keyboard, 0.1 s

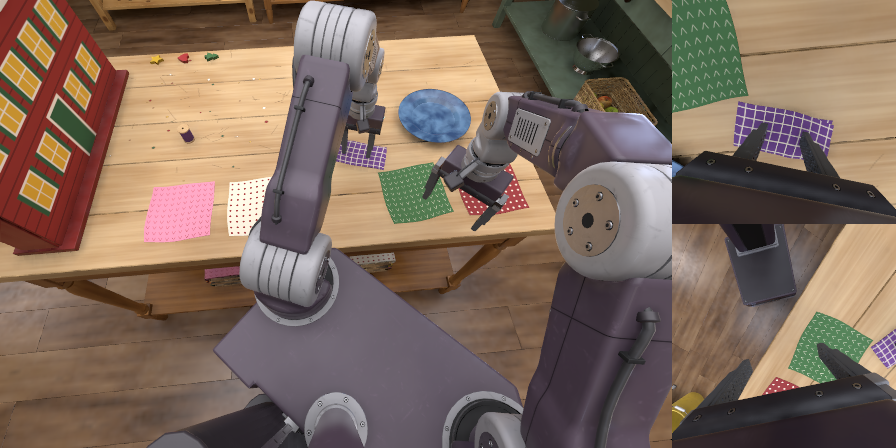R 250 591 329, 0 100 0, -77 0 64, 110. L 56 678 558, 0 100 0, -97 0 22, 55. Camera 698, 0 90 44, 100 0 0

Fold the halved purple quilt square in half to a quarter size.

L> f4 s1
